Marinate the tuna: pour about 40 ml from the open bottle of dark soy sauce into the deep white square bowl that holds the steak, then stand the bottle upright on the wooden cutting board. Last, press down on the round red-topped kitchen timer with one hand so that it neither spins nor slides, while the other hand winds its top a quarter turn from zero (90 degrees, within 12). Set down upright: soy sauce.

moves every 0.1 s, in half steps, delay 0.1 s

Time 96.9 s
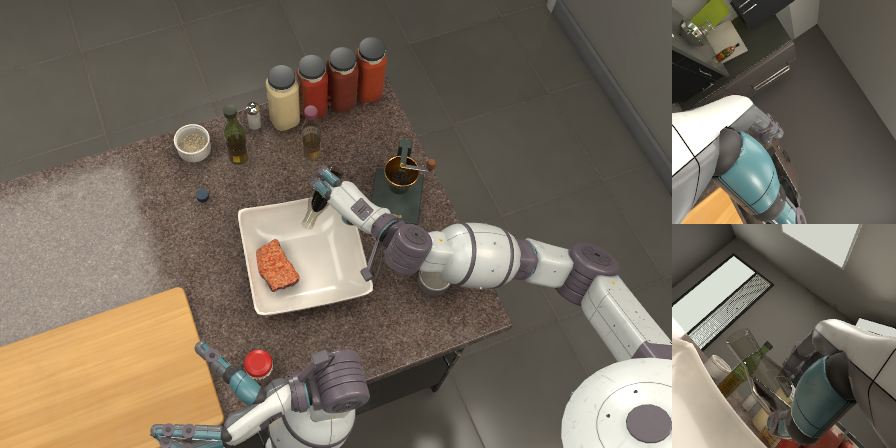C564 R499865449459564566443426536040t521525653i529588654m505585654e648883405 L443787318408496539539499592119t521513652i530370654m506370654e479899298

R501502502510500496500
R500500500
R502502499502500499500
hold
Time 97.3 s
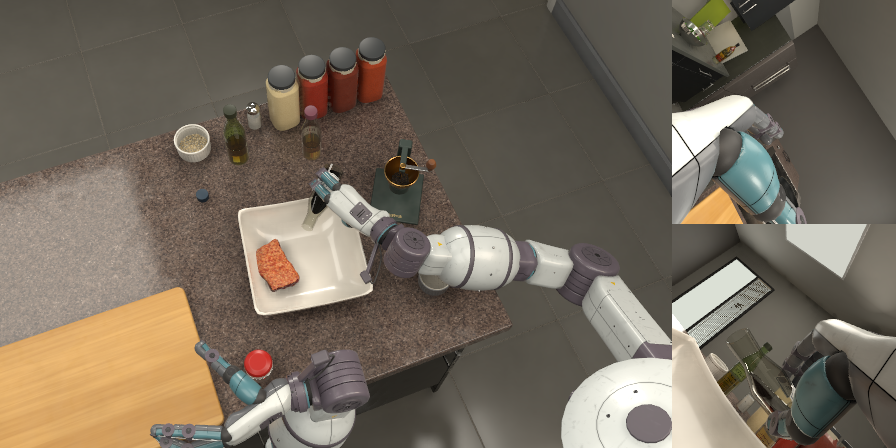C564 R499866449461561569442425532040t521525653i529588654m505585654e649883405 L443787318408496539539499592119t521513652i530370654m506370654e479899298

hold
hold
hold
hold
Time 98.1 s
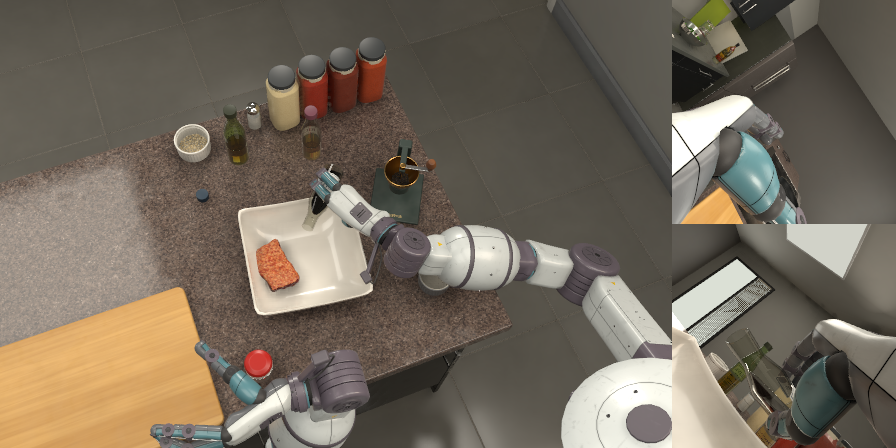C564 R500866449461561569441426532040t521525653i529588654m505585654e649883405 L443787318408496539539499592119t521513652i530370654m506370654e479899298

hold
hold
hold
R499496498503498498500
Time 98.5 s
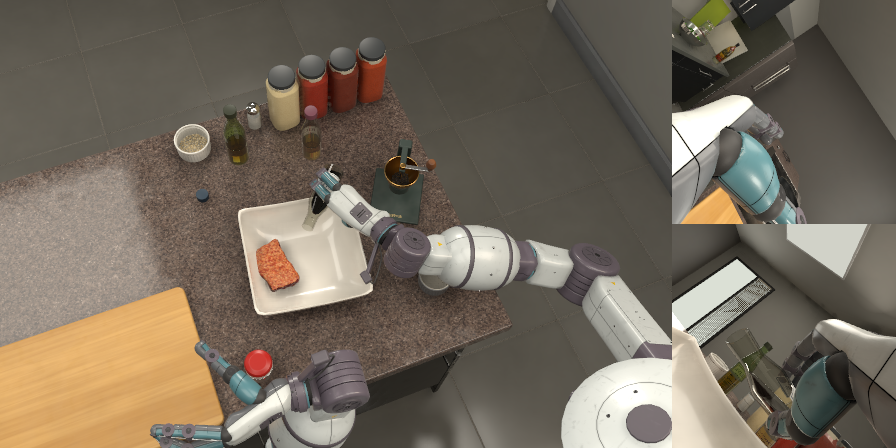C564 R500866449461561569441426532040t521525653i529588654m505585654e649883405 L443787318408496539539499592119t521513652i530370654m506370654e479899298

R497492499506496499500
R498492501506498499500
R500494500506500499500
R499494498505500497500
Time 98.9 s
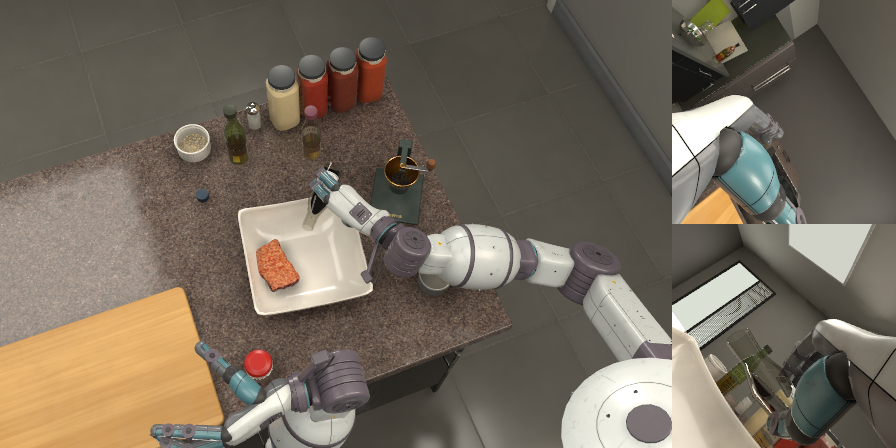C564 R499865449461559571440425529040t521525653i529588654m505585654e649882406 L443787318408496539539499592119t521513652i530370654m506370654e479899298

R501494497505500497500
R501496497506500499500
R501496497506500499500
R499496498506500499500
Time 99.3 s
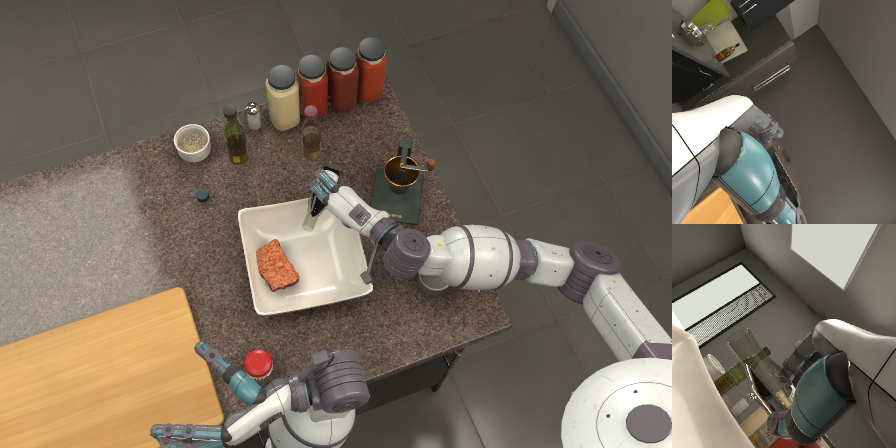C564 R499864449462556573439425526040t521525653i529588654m505585654e649882406 L443787317408496539539499592119t521513652i530370654m506370654e479899298

R499494498505500497500
R499498498503500498500
R501496497504500500500
hold
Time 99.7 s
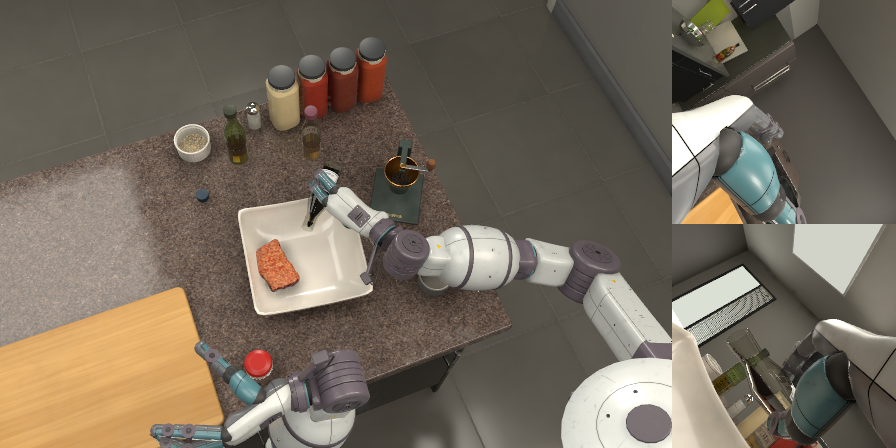C564 R499863449463555575438425523040t521525653i529588654m505585654e649881406 L443787317408496539539499592119t521513652i530370654m506370654e479899298

hold
R500498500t502536489m501489496
hold
hold
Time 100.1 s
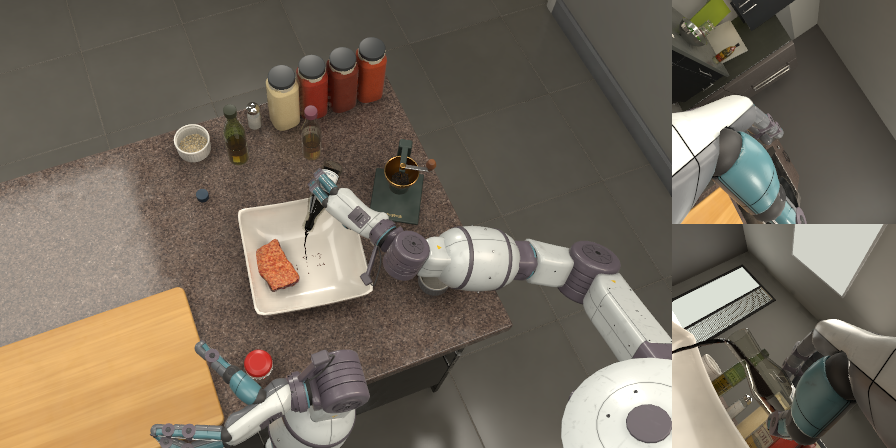C564 R499863449463554576438425522040t521525653i529588654m505585654e649882406 L443787318408496539539499592119t521513652i530370654m506370654e479899298

hold
hold
hold
hold
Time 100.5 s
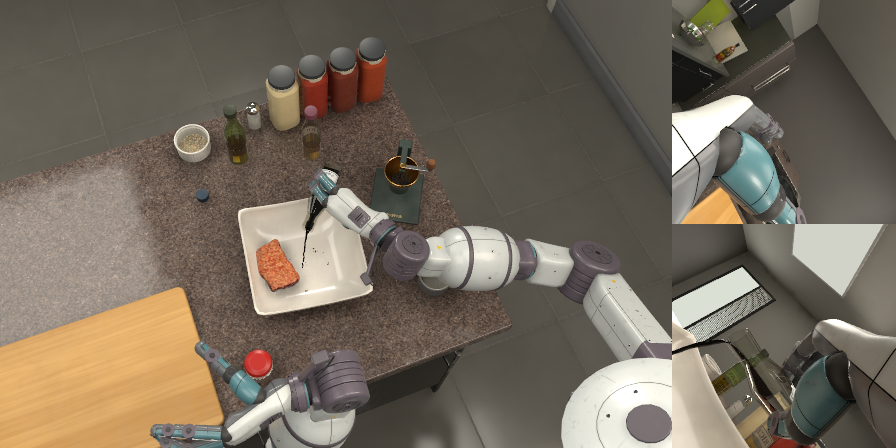C564 R499863449463554576438425522040t521525653i529588654m505585654e649882406 L443787318408496539539499592119t521513652i530370654m506370654e479899298

hold
hold
hold
hold
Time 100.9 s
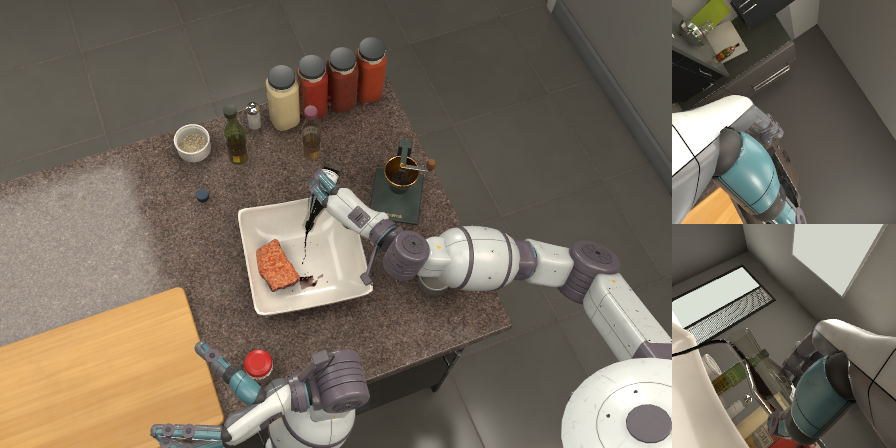C564 R499863449462554576438425522040t521525653i529588654m505585654e649882406 L443787318408496539539499592119t521513652i530370654m506370654e479899298

hold
hold
hold
hold
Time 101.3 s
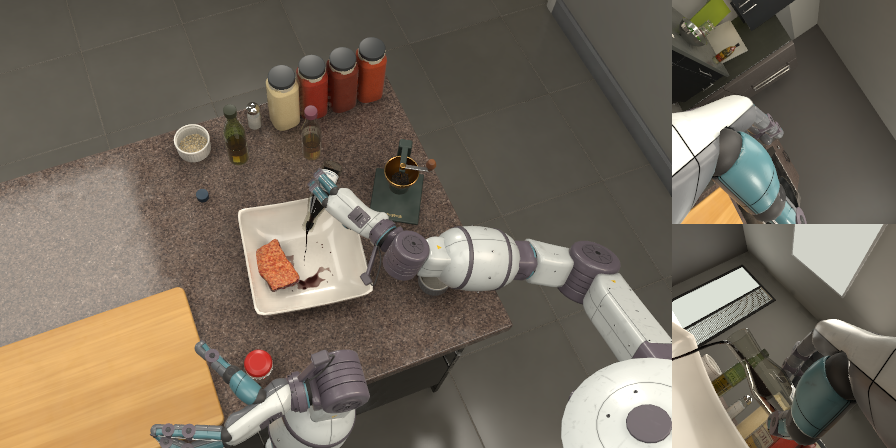C564 R499863449462554576438425522040t521525653i529588654m505585654e649882406 L443787318408496539539499592119t521513652i530370654m506370654e479899298

hold
hold
hold
hold
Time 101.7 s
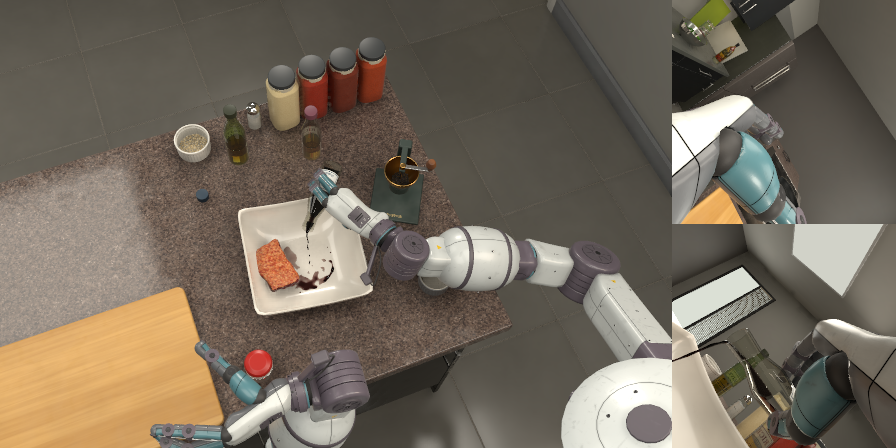C564 R499863449462554576438425522040t521525653i529588654m505585654e649882406 L443787318408496539539499592119t521513652i530370654m506370654e479899298

hold
hold
hold
hold
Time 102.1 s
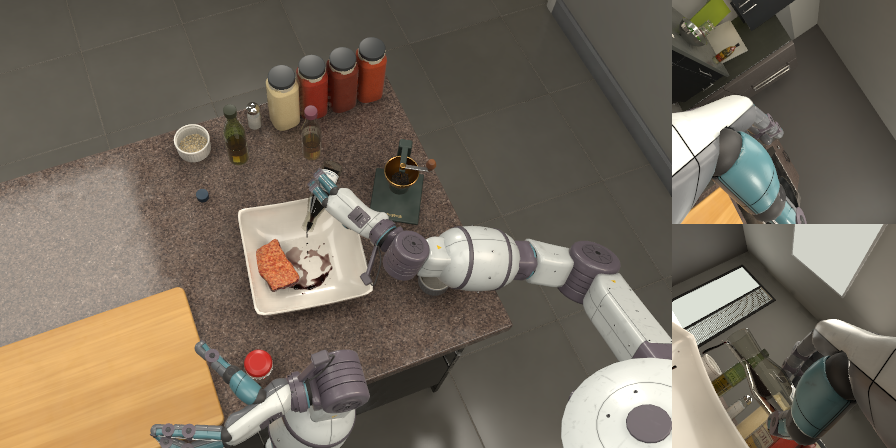C564 R499863449462554576438425522040t521525653i529588654m505585654e649882406 L443787318408496539539499592119t521513652i530370654m506370654e479899298

hold
hold
hold
hold
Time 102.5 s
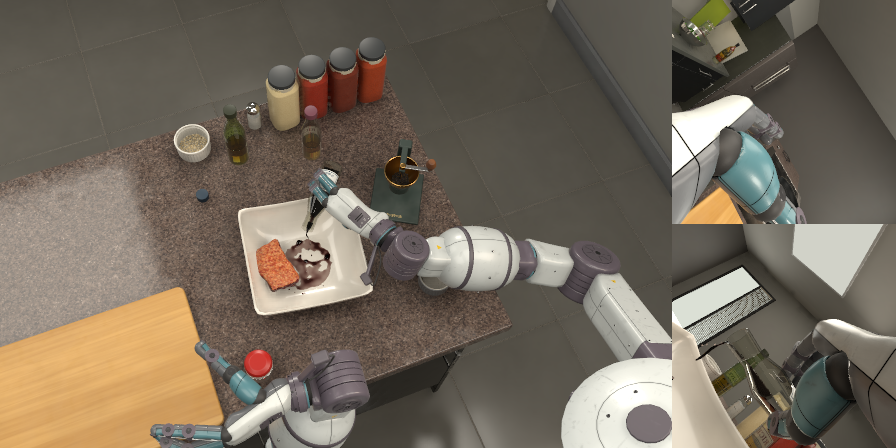C564 R499863449462554576438425522040t521525653i529588654m505585654e649882406 L443787318408496539539499592119t521513652i530370654m506370654e479899298

hold
hold
hold
hold
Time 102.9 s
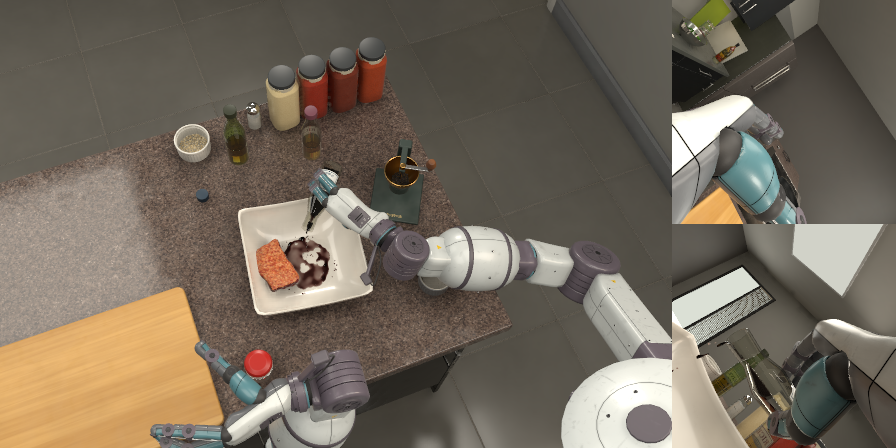C564 R499863449463554576438425522040t521525653i529588654m505585654e649882406 L443787318408496539539499592119t521513652i530370654m506370654e479899298

hold
hold
hold
hold
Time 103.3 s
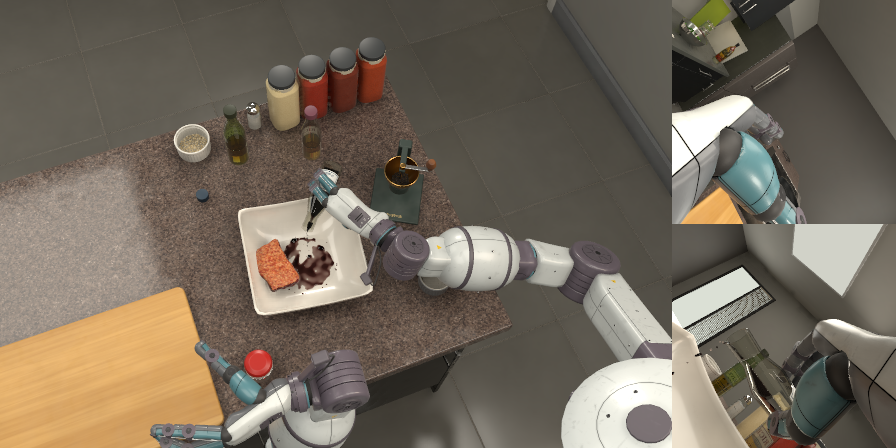C564 R499863449462554576438425522040t521525653i529588654m505585654e649882406 L443787318408496539539499592119t521513652i530370654m506370654e479899298

hold
hold
hold
hold
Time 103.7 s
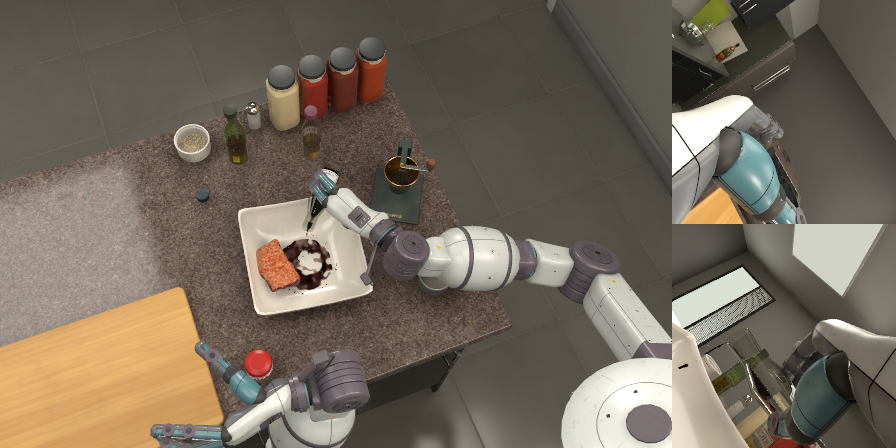C564 R499863449462554576438425522040t521525653i529588654m505585654e649882406 L443787318408496539539499592119t521513652i530370654m506370654e479899298

hold
hold
hold
hold
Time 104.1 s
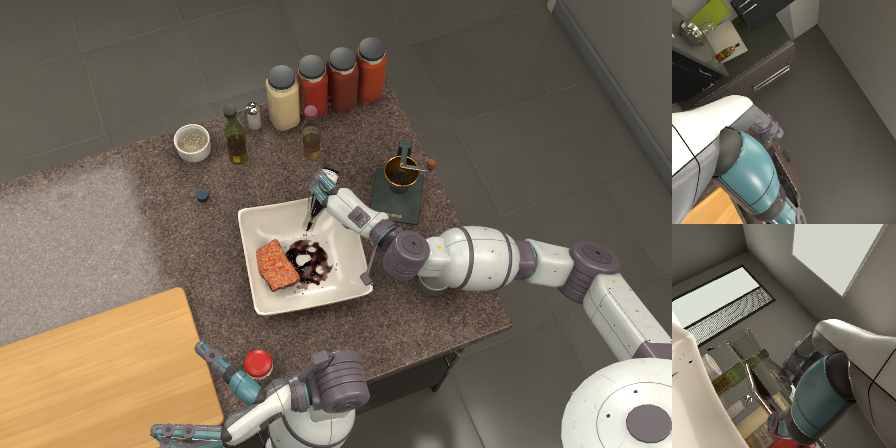C564 R499863449462554576438425522040t521525653i529588654m505585654e649882406 L443787318408496539539499592119t521513652i530370654m506370654e479899298

hold
hold
hold
hold
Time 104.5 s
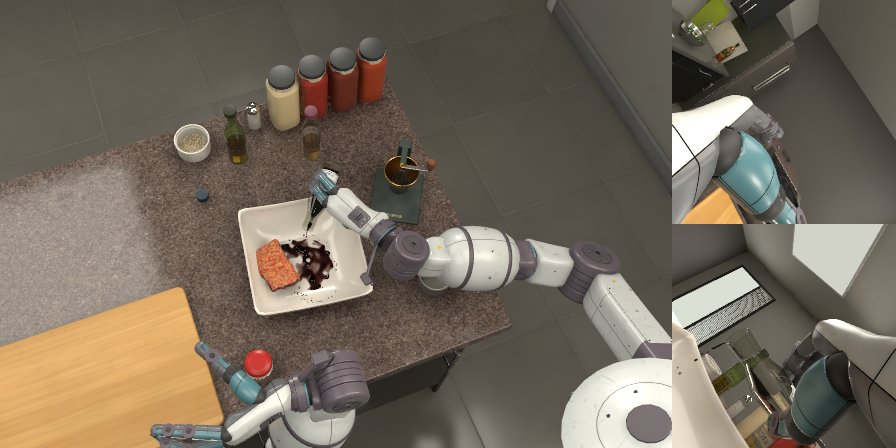C564 R499863449462554576438425522040t521525653i529588654m505585654e649882406 L443787318408496539539499592119t521513652i530370654m506370654e479899298

hold
hold
hold
hold
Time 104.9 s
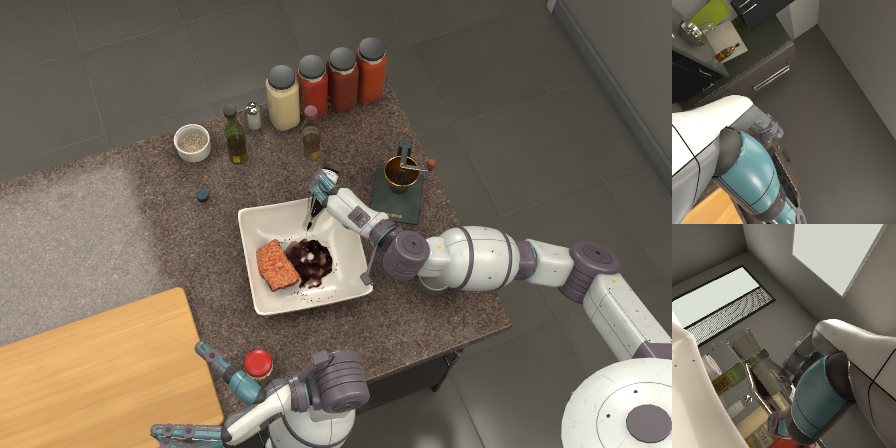C564 R499863449462554576438425522040t521525653i529588654m505585654e649882406 L443787318408496539539499592119t521513652i530370654m506370654e479899298

hold
hold
hold
hold
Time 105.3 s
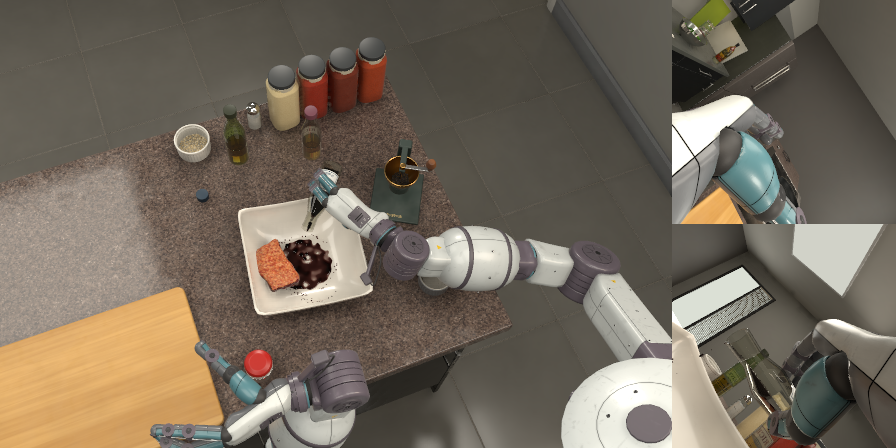C564 R499863449462554576438425522040t521525653i529588654m505585654e649882406 L443787318408496539539499592119t521513652i530370654m506370654e479899298

hold
hold
hold
hold
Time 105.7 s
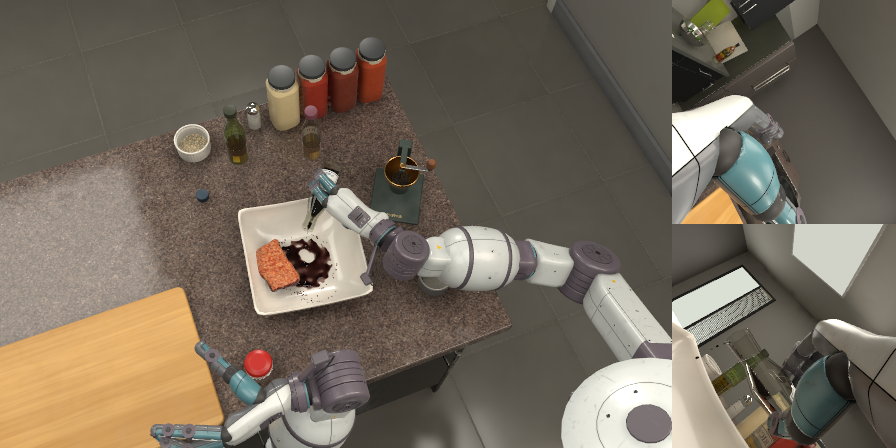C564 R499863449463554576438425522040t521525653i529588654m505585654e649882406 L443787318408496539539499592119t521513652i530370654m506370654e479899298

hold
hold
hold
hold
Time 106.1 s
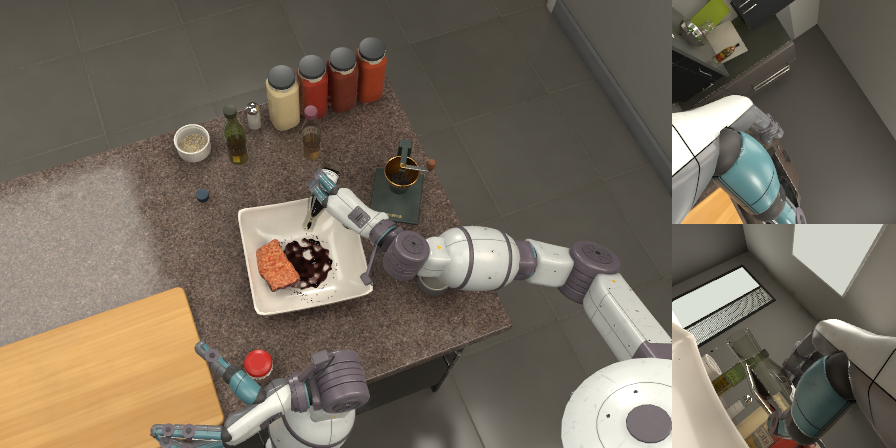C564 R499863449462554576438425522040t521525653i529588654m505585654e649882406 L443787318408496539539499592119t521513652i530370654m506370654e479899298

hold
hold
hold
hold
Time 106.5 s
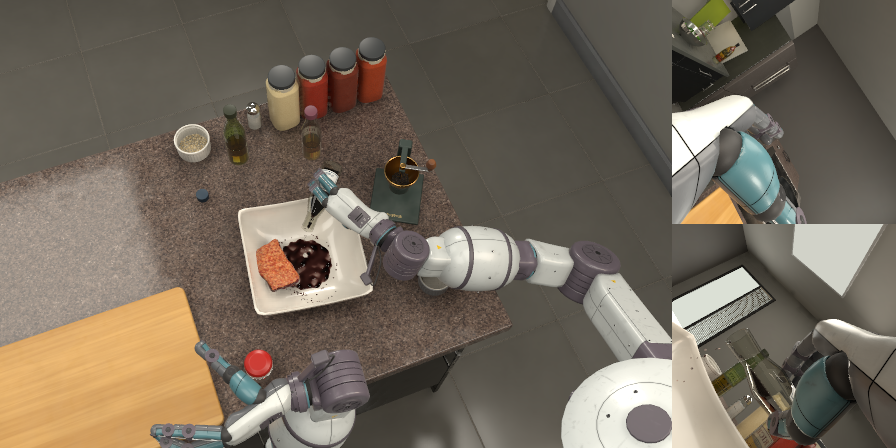C564 R499863449462554576438425522040t521525653i529588654m505585654e649882406 L443787318408496539539499592119t521513652i530370654m506370654e479899298

hold
hold
hold
hold
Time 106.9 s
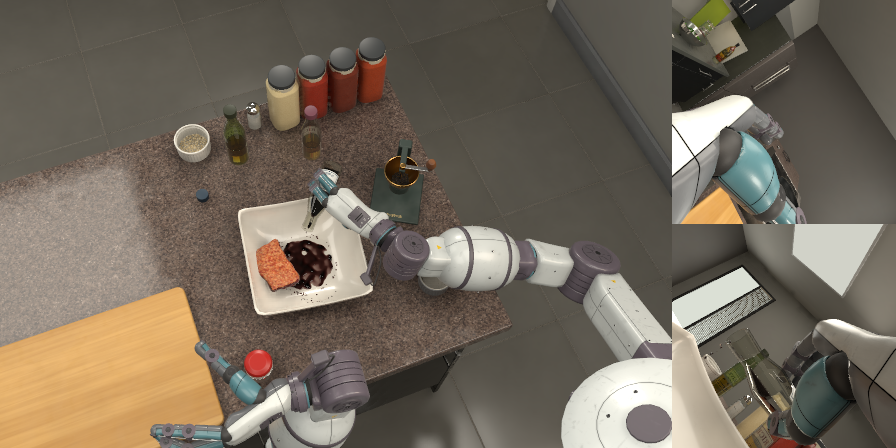C564 R499863449462554576438425522040t521525653i529588654m505585654e649882406 L443787318408496539539499592119t521513652i530370654m506370654e479899298

hold
hold
hold
hold
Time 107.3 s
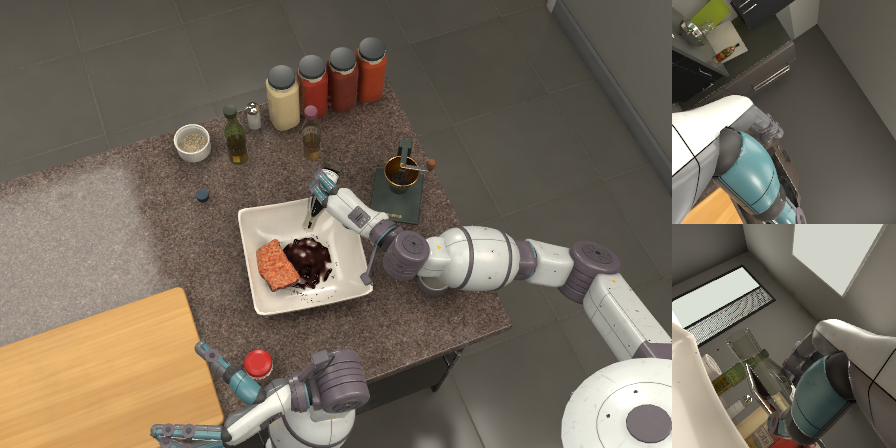C564 R499863449462554576438425522040t521525653i529588654m505585654e649882406 L443787318408496539539499592119t521513652i530370654m506370654e479899298

hold
hold
hold
hold
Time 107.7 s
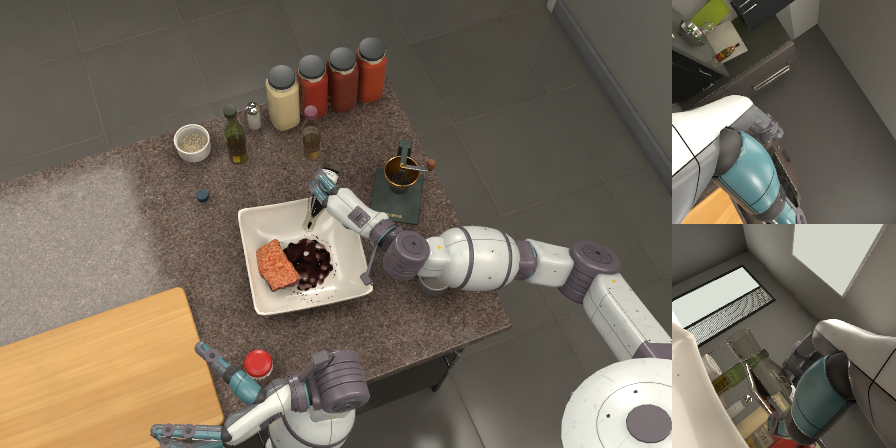C564 R499863449462554576438425522040t521525653i529588654m505585654e649882406 L443787318408496539539499592119t521513652i530370654m506370654e479899298

hold
hold
hold
hold
